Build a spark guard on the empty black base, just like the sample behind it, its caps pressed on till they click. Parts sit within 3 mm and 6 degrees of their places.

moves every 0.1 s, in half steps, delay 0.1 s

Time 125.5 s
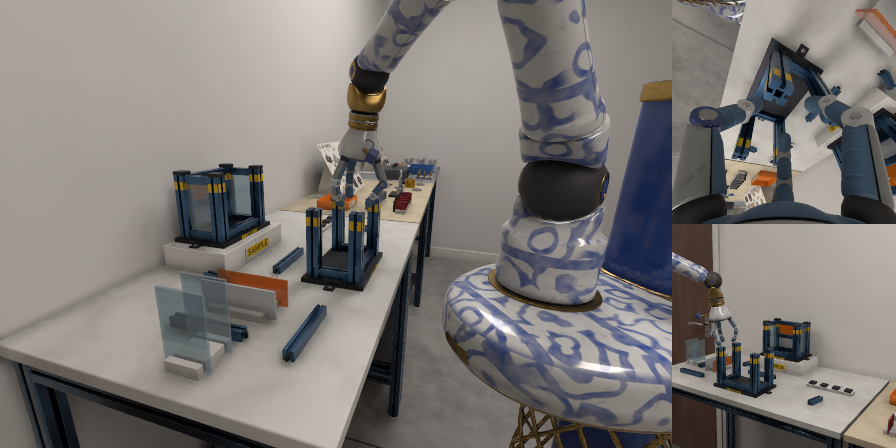C516 R509540431492599514406488531054t500465647i530518647m470518647e547451352

R465540422492500497500e493520466
R466552423493500498500e488522468
R466558423493498498500
R467560425492498497500
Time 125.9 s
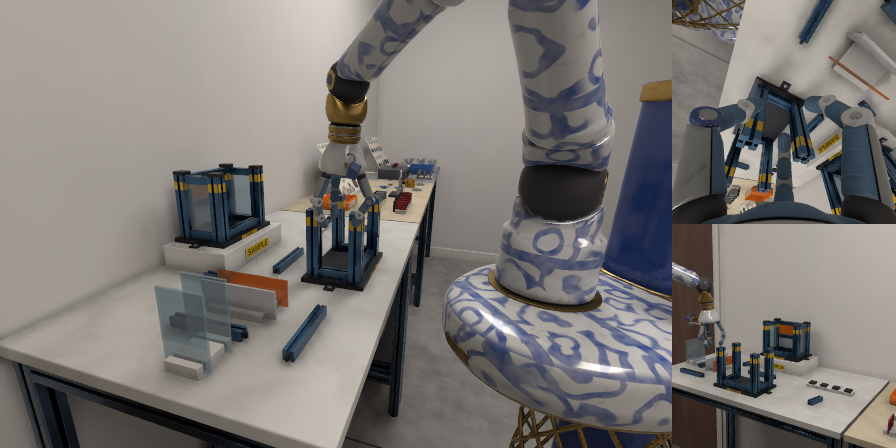C516 R501548413495599509405492531054t500465647i530518647m470518647e546456343

R469558426492500497500
R467558425493500498500
R467558425493498498500e482534471
R468556429493498498500
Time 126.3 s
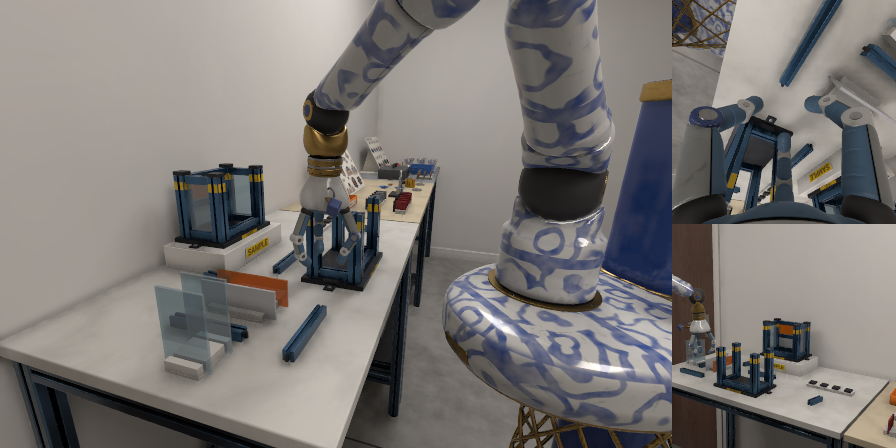C516 R494561396498600505405497531054t500465647i530518647m470518647e542462337

R471550438
R477540451496500498500
R488524468
R495510488
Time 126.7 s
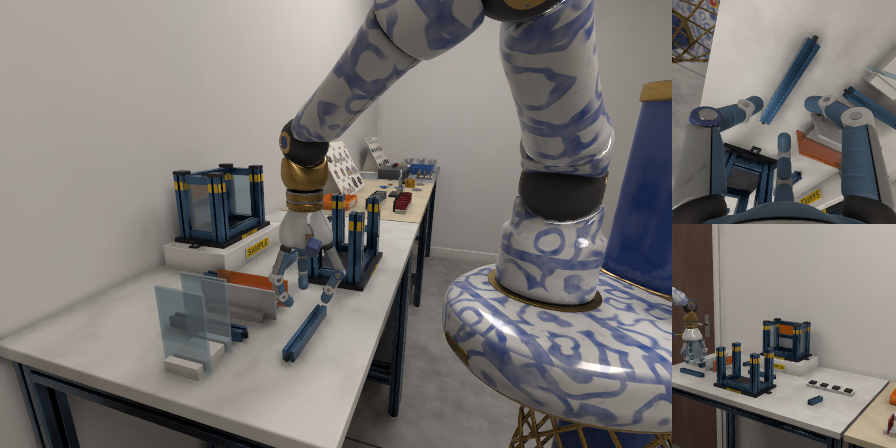C516 R488572382500600501405500531054t500465647i530518647m470518647e538469332

hold
hold
hold
hold
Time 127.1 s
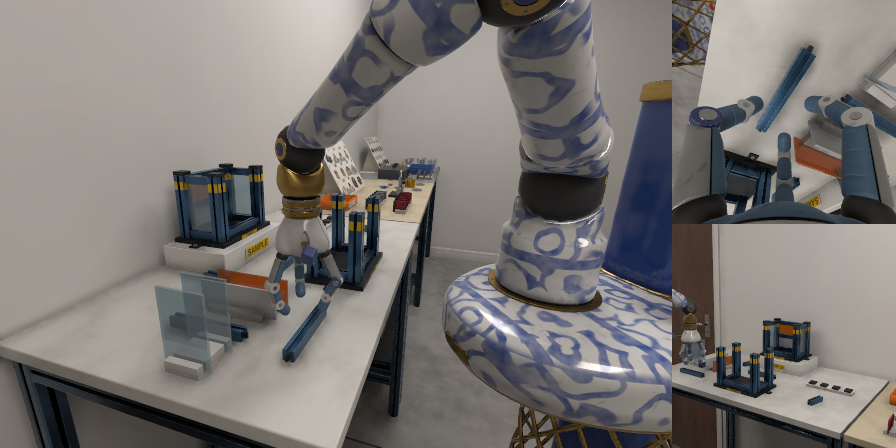C516 R488574380500600501405500531054t500465647i530518647m470518647e538469332

hold
R499518501
R496536501
R497544503e475526499
R499546501
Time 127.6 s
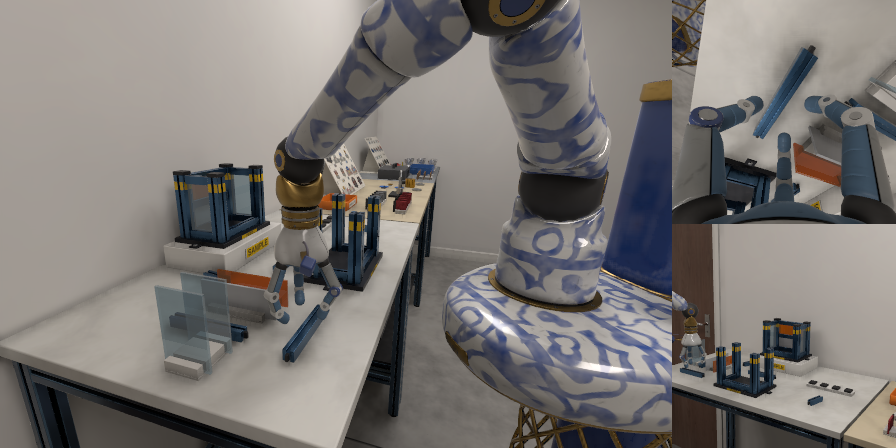C516 R487579381500600501405500531054t500465647i530518647m470518647e536471332

R500540500
R499528501
R501514501
hold
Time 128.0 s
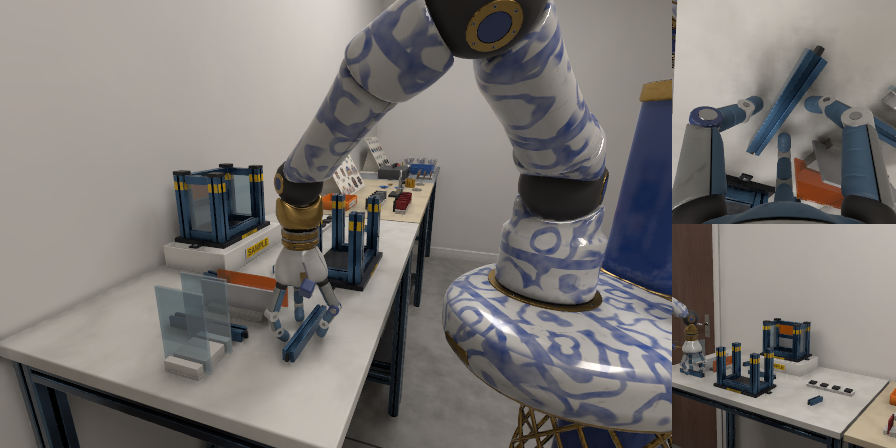C516 R487587381500600501405500531054t500465647i530518647m470518647e531476332

hold
hold
Rt500509500i491495500m508495500
Rt500512501i491494500m509495500
Rt500512501i491494500m509494500
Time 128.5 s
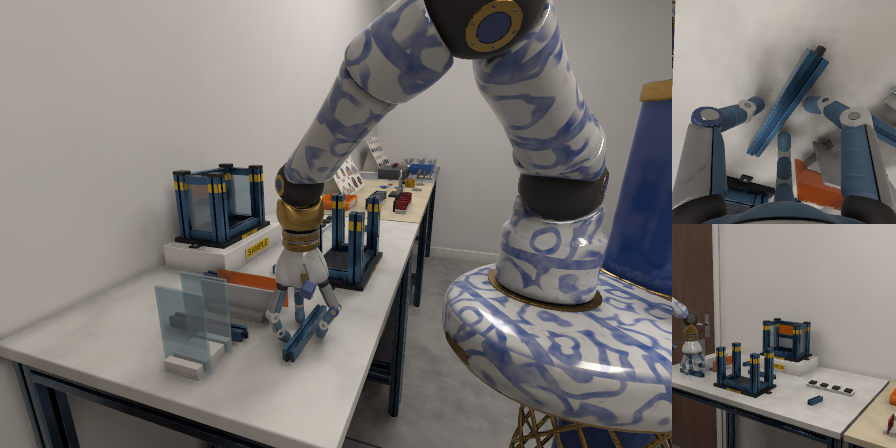C516 R487587381500600501405500531046t500469647i527516647m473516647e531476332

Rt500511500
Rt500510499
Rt500509498i498499499
Rt500511497i497498499m502499500
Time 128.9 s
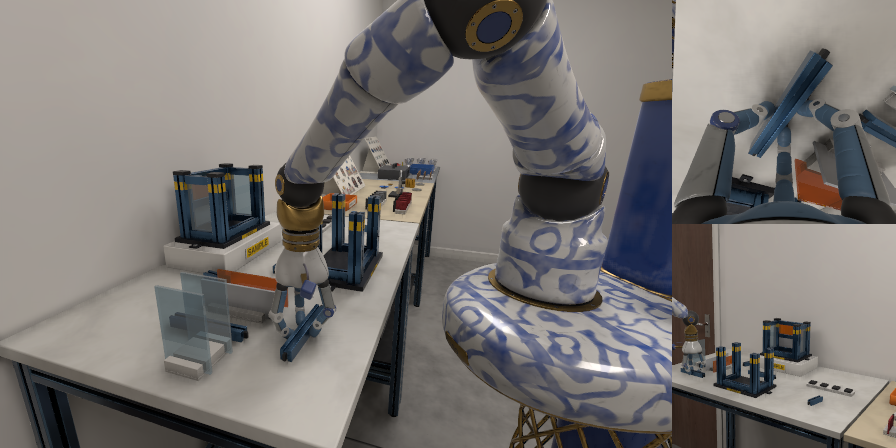C516 R487587381500600501405500531030t500480648i521513647m479513647e531476332

Rt500512495i497496497m502497499
Rt500513494i496493497m503495499
Rt500512493i496490496m503492498
Ri495488496m504490497
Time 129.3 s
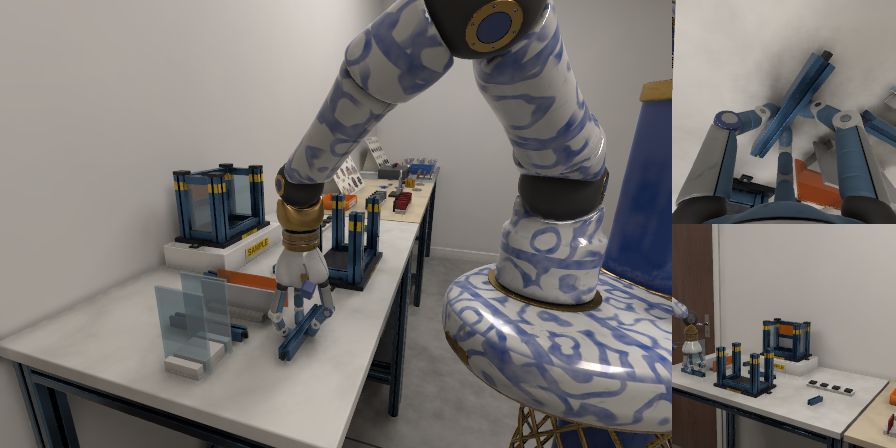C516 R487587381500600501405500531028t500483647i520514647m480514647e531476332

Rt500511493i495485496m504487497
R500494500
R500472500
R501446504
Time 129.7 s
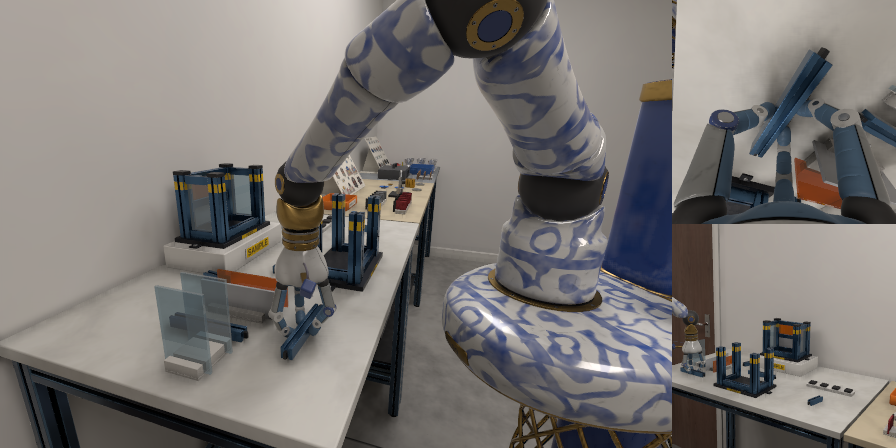C516 R487586381500600501405500531028t500480647i520511646m480511647e531476332

R500428521e522468510
R501418540e519468518
R500414551e516466526
R503414554500500500500e513468529
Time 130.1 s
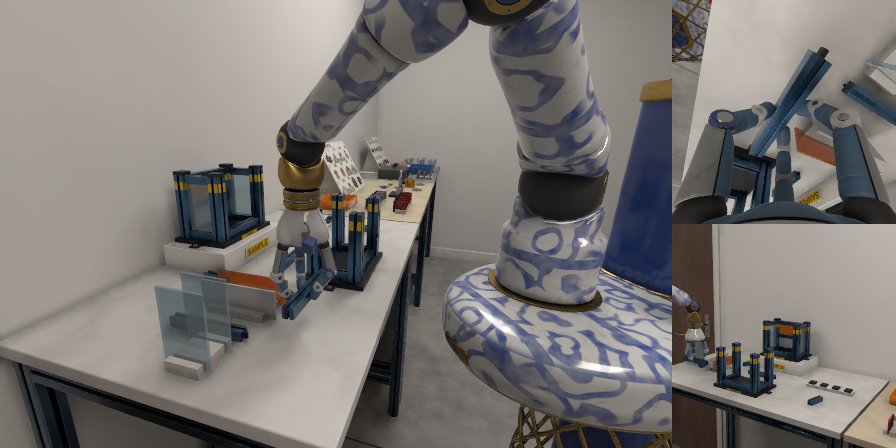C516 R487569387500600500405499531028t500480647i520510646m480511647e536469334

R503412557e511470530
R500412557e510472532
R501414558e507476534
R502422562e501480537
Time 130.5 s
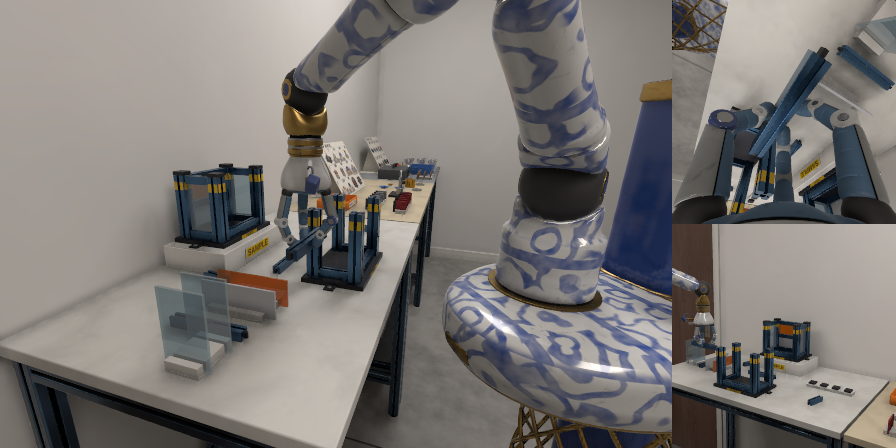C516 R487550399499600500405499531027t500480647i520510646m480511647e539461341

R500438575e488486543
R501458588501498501500e476492551
R500470596e470498559
R503474599e468502563
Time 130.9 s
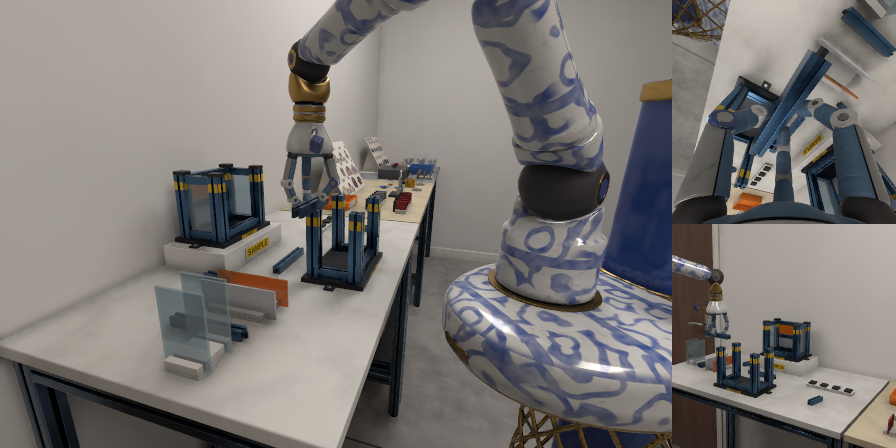C516 R488538416499600500405499530027t500480647i520510646m480511647e537458351

R503474599e468506566
R502476601e469510568
R502480595e472512565
R501488588503498503500e475514562
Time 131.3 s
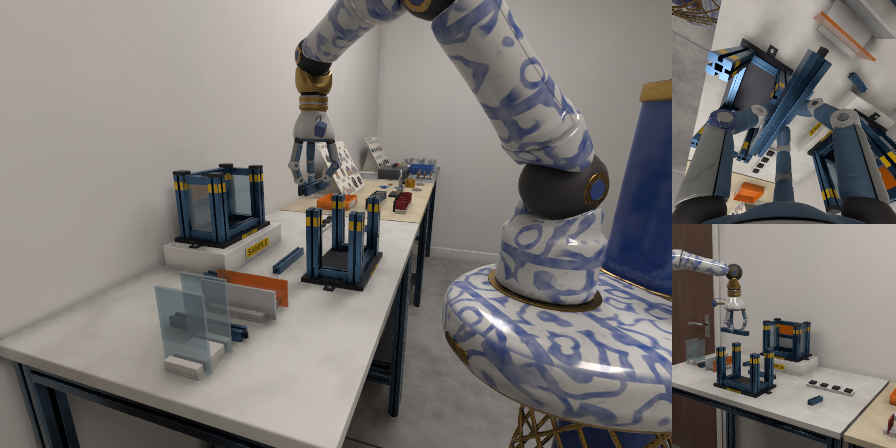C516 R488533438499600500405499530027t500480647i520510646m480511647e530459366

R502510571
R501532552
R501544528
R499544511
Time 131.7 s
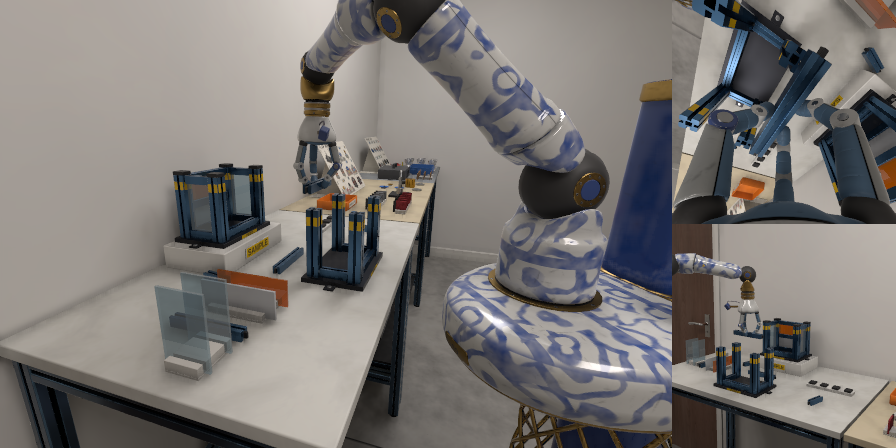C516 R488536453498600501404498529027t500480647i520510646m481511647e525463379

R500526500
R501508499
hold
R500498500
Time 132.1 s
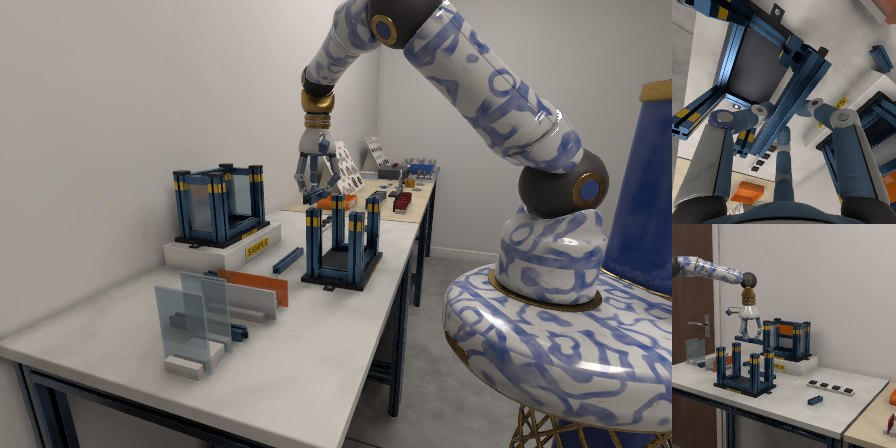C516 R489541453498600501404497529027t500480647i520510646m481511647e523465380

hold
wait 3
R512500513503502497500
R524500524507504496500
R528498526507504496500
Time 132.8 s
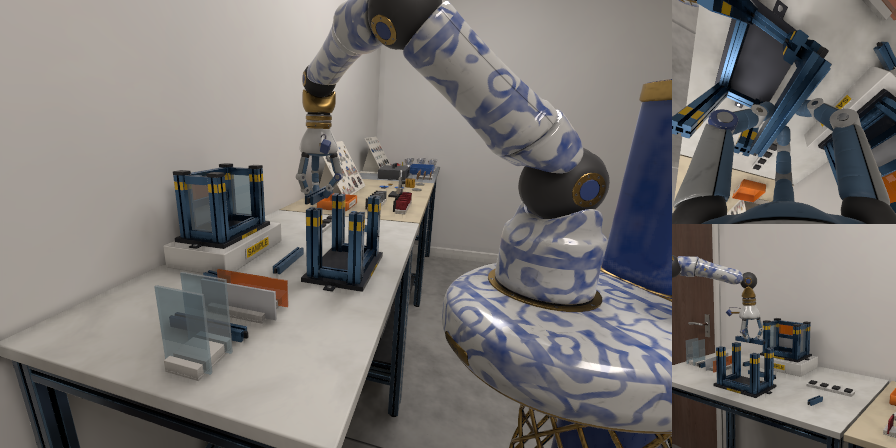C516 R490542455499600503405498530027t500480647i520510646m481511647e523465380

R523498520506504497500e496504501
R512502513
R504506504503500497500
R500508500501500499500
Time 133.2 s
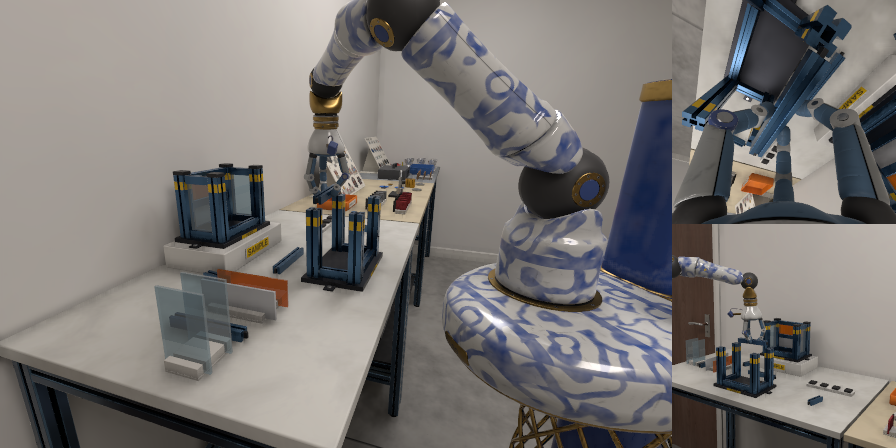C516 R494542459500600507405498532027t500480647i520510646m481511647e523465380

R499508499
R499508499500502500500
R499508496
R497506494500502500500
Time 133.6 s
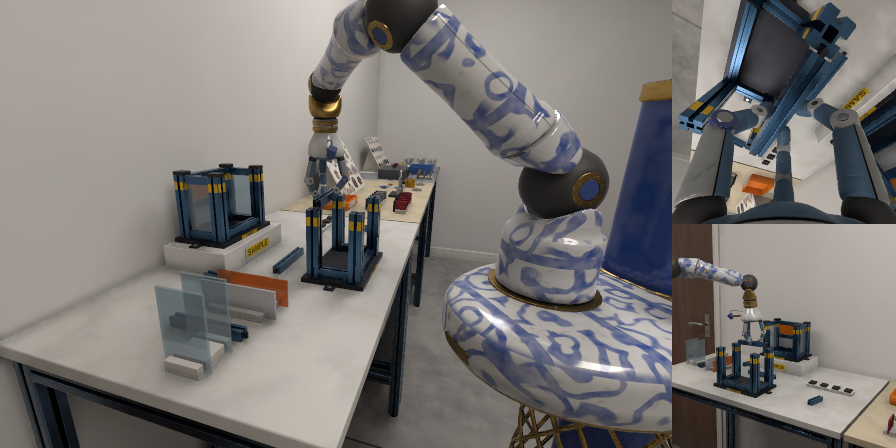C516 R494544459501600507406498533027t500480647i520510646m481511647e522466380

R497504497
R500506500499498501500
R501506501
R501504501497498500500
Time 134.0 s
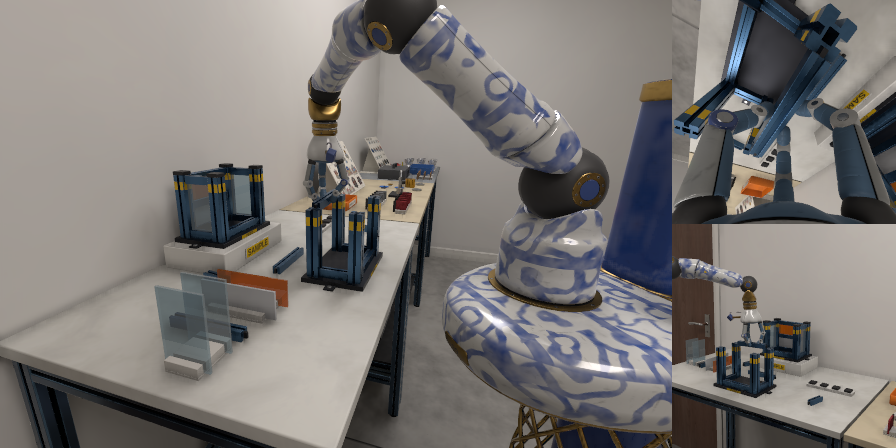C516 R494545458500600506405498532027t500480647i520510646m481511647e522466380

R501504501
R500504503496500501500
R501504501
R501502501499500501500
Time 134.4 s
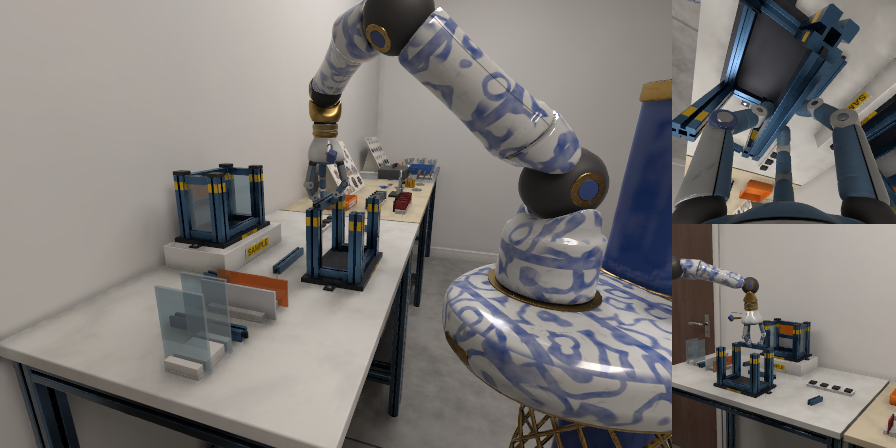C516 R494546459500600504405499532027t500480647i520510646m481511647e522467381

hold
hold
R500524500
R500550500
R500562500e481524506
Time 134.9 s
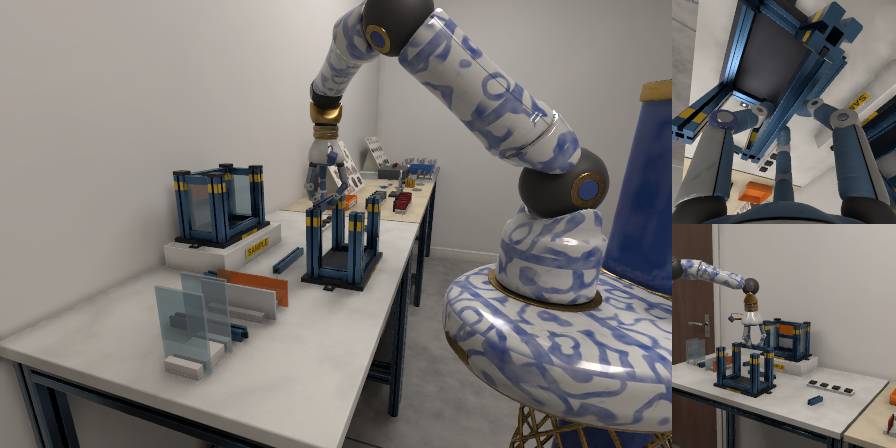C516 R494549459499600504405498532027t500480647i520510646m481511647e521467382

R500566500e478528506
R500568500e480528507
R500568500e481528512
R500568500e481528512
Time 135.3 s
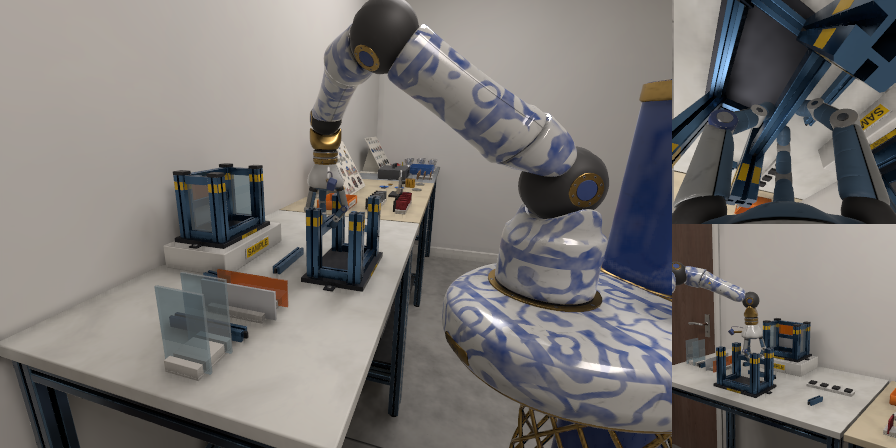C516 R494564459500600503405499532027t500480647i520510646m481510647e517473384

R500566500e482528513
R500558500e485526511
R501548499e488522511
R501532499e493514507
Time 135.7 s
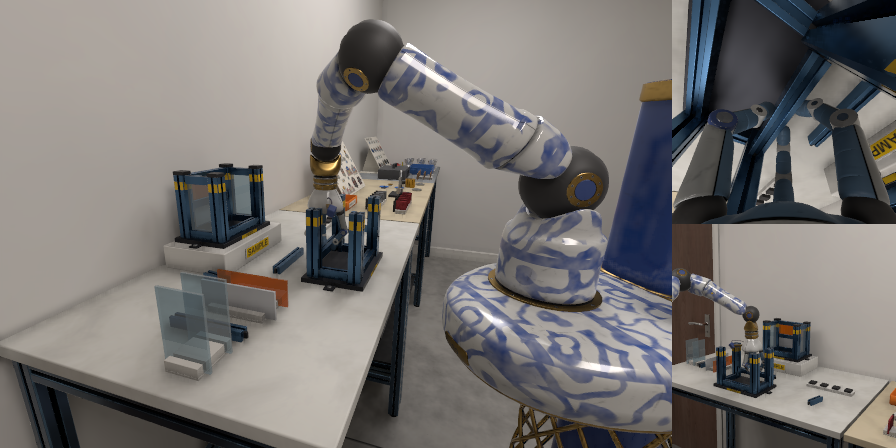C516 R494578459500600503405499532027t500479647i520510646m481510647e513479386

R500518500499500501500e496510504
R500510500
R500508500
R500506500
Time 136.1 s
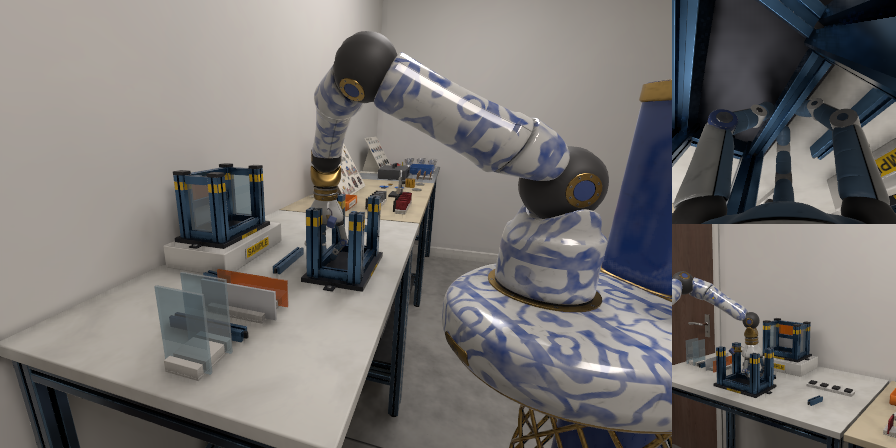C516 R494584459499600503405498532027t500479647i520510646m481510647e512482388

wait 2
Rt500502500i500501500m500501500
Rt500501500i499500500m501500500
Rt500499500i501500500m499500500
Rt500499499i502500500m498500500
Rt500498499i503500500m497500500
Rt500498500i503501500m496501500
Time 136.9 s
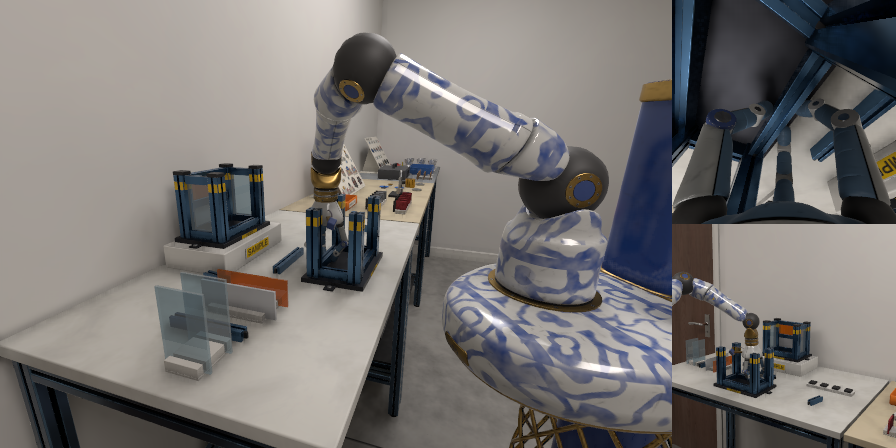C516 R494584459499600503405498532030t500477647i521511646m480512647e511482388

Rt500492500i507504500m493503500
Rt500493500m495503500
Rt500495500i503503500
Rt500499500i500501500
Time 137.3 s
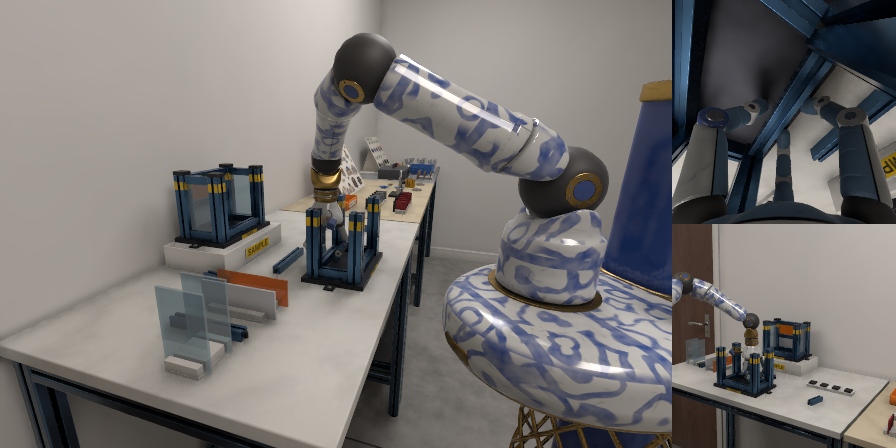C516 R494585459499600503405498532044t500470647i527515646m474514647e511482388

R499500501
hold
R499492501
R497478500
R499462499
